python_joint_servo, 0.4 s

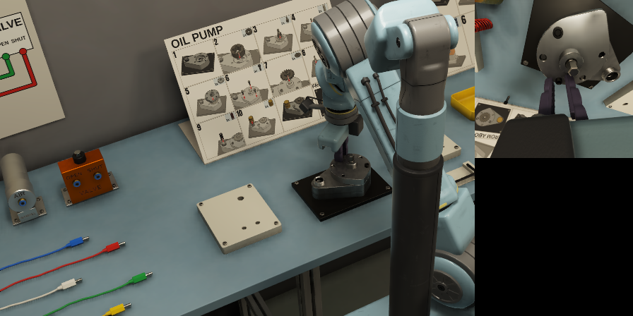R joints -27 27 -41 119 12 50 101, 480 -34 70, 0 -1 -100, -59 81 0, 16. Torso joints 437. Camera -518 540 972, 75 -25 -61, -40 -91 -12
arm.servo_j([-0.474, 0.474, -0.709, 2.078, 0.218, 0.867, 1.766])
arm.gripper.move(0.016)
torso.move(0.437)

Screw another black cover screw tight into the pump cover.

arm.servo_j([-0.278, 0.423, -0.432, 2.066, 0.045, 0.824, 1.019])
